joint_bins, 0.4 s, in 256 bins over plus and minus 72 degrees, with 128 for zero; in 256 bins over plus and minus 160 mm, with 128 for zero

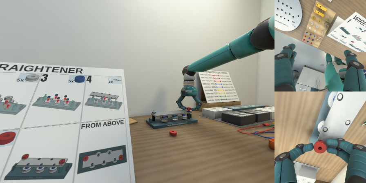R joints 82 103 -88 72 111 -76 -18, 383 -657 68, 0 -1 -100, 100 3 0, 30, tips 0 -24 129, 12 23 131, -12 23 131. L joints 131 69 -84 71 -65 114 -55, 487 283 377, 0 0 -100, 0 -100 0, 126, tips 0 75 145, 12 -74 147, -12 -74 147. Torso joints 464. Base. Head -41 2. Camera 175 -60 202, 75 -66 -4, -66 -75 0

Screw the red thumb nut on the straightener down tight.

122 128 135 127 129 127 36 61 128 128 128 128 128 128 128 128 128 128 128 128 128 128 128 128 255 128 128 128 128 128 128 128 128 128 128 128 128 128 128 128
